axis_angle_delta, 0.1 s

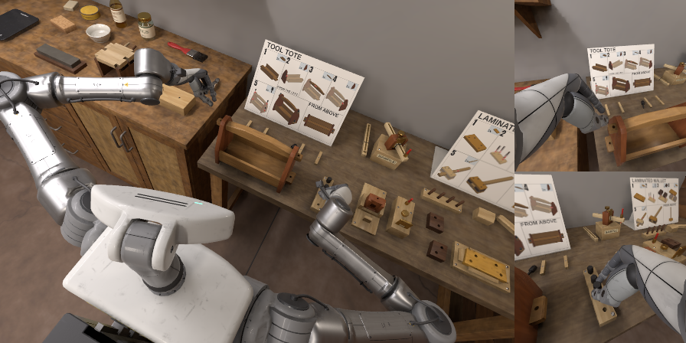R 582 -234 938, 35 44 -83, 78 -62 0, 5, tips 16 35 134, 17 64 135, 7 48 68, -11 46 60. L 606 238 1117, 4 -55 -83, -100 -7 0, 0, tips 17 -39 134, 17 -63 136, 7 -47 80, -11 -43 72. Base. Camera -10 -150 1815, 52 16 -84, 43 -90 10

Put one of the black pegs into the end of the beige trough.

right position: 0.3 1.5 1.4; rotation: 0.00 0.01 1.00 4.5; gripper: 0.0; thumb: 0.1 1.0 -0.3; index: 0.2 -1.1 -0.4; middle: 0.0 -0.1 0.1; ring: 0.0 0.0 0.1
left position: 0.0 0.0 0.0; rotation: -0.96 0.30 0.02 0.1; thumb: 0.0 0.0 0.0; index: 0.0 0.0 0.0; middle: 0.0 0.0 0.0; ring: 0.0 0.0 0.0
base: 0.0 0.0 0.0
